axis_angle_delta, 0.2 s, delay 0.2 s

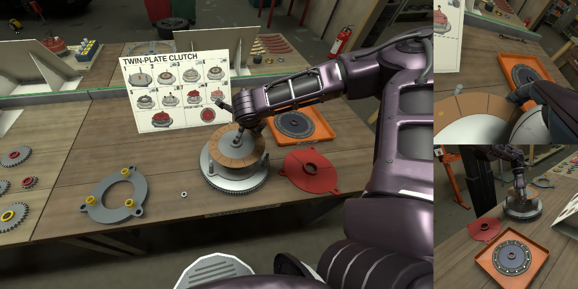R 486 -202 992, 6 15 -99, 57 -81 -9, 72, tips 12 -2 104, 20 84 105, 5 82 105, -9 36 47, -18 35 43. Base. Head -13 52. Camera 125 -20 1433, 60 -14 -79, -23 -97 0

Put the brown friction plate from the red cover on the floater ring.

position: -0.2 -0.1 -1.8; rotation: 1.00 -0.09 0.00 2.8; gripper: 5.8; thumb: 0.3 2.3 0.0; index: -0.1 -1.4 0.2; middle: 0.0 -1.0 0.0; ring: 0.0 -0.1 0.0; little: 0.0 0.0 0.0
base: 0.0 0.0 0.0
